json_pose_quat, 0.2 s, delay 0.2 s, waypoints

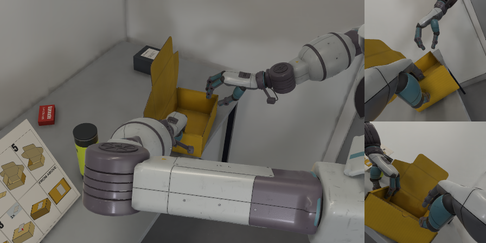R 604 -345 946, 53 10 -84, 82 18 54, 31, tips 21 32 153, 30 83 155, 5 84 154. L 663 -155 865, 14 -31 -94, -19 92 -34, 15, tips 22 -42 152, 29 -77 154, 6 -78 154. Base. Camera 204 752 1810, 33 -69 -65, -88 -47 4
{"right": {"position": [0.604, -0.345, 0.946], "rotation": [0.182, 0.606, 0.745, 0.213], "gripper": 0.031, "thumb": [0.021, 0.032, 0.153], "index": [0.030, 0.083, 0.155], "middle": [0.005, 0.084, 0.154]}, "left": {"position": [0.663, -0.155, 0.865], "rotation": [0.052, -0.108, 0.979, -0.167], "gripper": 0.015, "thumb": [0.022, -0.042, 0.152], "index": [0.029, -0.077, 0.154], "middle": [0.006, -0.078, 0.154]}, "base": [0.000, 0.000, 0.000]}

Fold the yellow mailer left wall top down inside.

{"right": {"position": [0.604, -0.345, 0.947], "rotation": [0.179, 0.607, 0.745, 0.212], "gripper": 0.030, "thumb": [0.021, 0.033, 0.153], "index": [0.030, 0.084, 0.155], "middle": [0.006, 0.083, 0.154]}, "left": {"position": [0.663, -0.155, 0.867], "rotation": [0.053, -0.108, 0.974, -0.190], "gripper": 0.000, "thumb": [0.025, -0.067, 0.143], "index": [0.029, -0.058, 0.148], "middle": [0.007, -0.067, 0.149]}}
